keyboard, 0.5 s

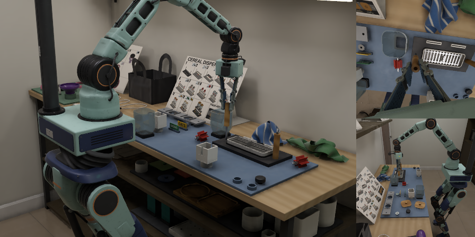R 204 496 1747, 0 100 0, 89 0 -46, 21. Base. Camera 669, 0 30 95, 100 -1 0

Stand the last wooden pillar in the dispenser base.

> d1 f31 s1 q15 x12
